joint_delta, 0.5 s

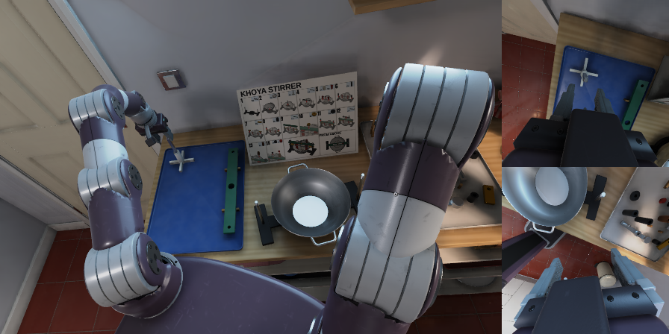R joints 5 34 3 110 0 33 -61, 450 -219 272, 0 0 -100, 84 -55 0, 93. L joints 37 73 -14 73 6 34 -18, 535 533 193, 23 10 -97, 41 -91 0, 40. Torso joints 904. Base. Camera 29 -152 937, 49 34 -80, 35 -92 -18

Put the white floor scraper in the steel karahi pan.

R500500500500500500500500 L496627501340497529498491 B500500500
